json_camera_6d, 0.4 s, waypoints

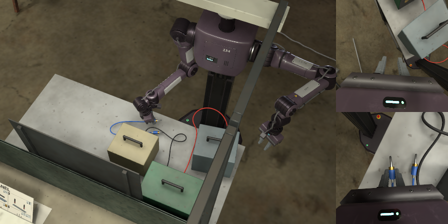R -85 52 2346, 32 46 83, 15 84 -52, 17. L 464 159 1916, -18 61 77, -56 -71 44, 32. Base. Camera 2046, 0 -53 -85
{"right": {"position": [-0.085, 0.052, 2.346], "rotation": [0.934, -0.293, -0.203, 0.149, 0.839, -0.523], "gripper": 0.017}, "left": {"position": [0.464, 0.159, 1.916], "rotation": [-0.811, 0.347, -0.471, -0.556, -0.708, 0.435], "gripper": 0.032}, "base": [0.000, 0.000, 0.000]}

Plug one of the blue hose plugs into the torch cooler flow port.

{"right": {"position": [-0.085, 0.054, 2.350], "rotation": [0.929, -0.314, -0.199, 0.171, 0.836, -0.521], "gripper": 0.000}, "left": {"position": [0.463, 0.160, 1.915], "rotation": [-0.811, 0.348, -0.471, -0.556, -0.708, 0.435], "gripper": 0.032}, "base": [0.000, 0.000, 0.000]}
